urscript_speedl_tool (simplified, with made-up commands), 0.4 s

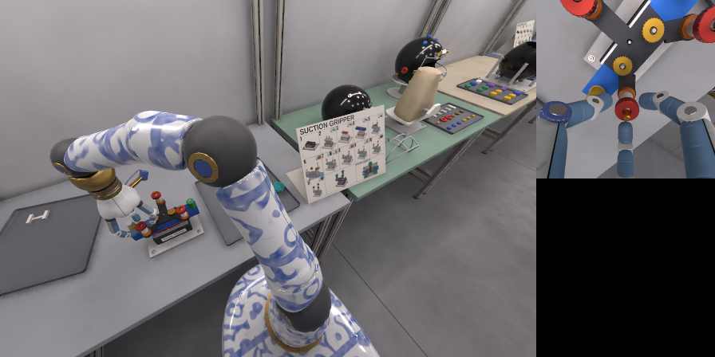R -368 505 294, 0 100 0, 65 0 -76, 35, tips 0 -26 147, 22 13 146, -22 13 147. Base. Head -30 47. Camera 657, 0 73 68, 100 0 0

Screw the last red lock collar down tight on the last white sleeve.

speedl(in_tool([0.001, 0.002, 0.011, 0.00, 0.00, -0.37]), a=5)
rq_move(210)
set_thumb([0.000, 0.012, 0.000])
set_index([-0.009, -0.007, 0.000])
set_middle([0.012, -0.007, 0.000])
set_base([0.000, 0.000, 0.000])
set_head([0.00, 0.00])
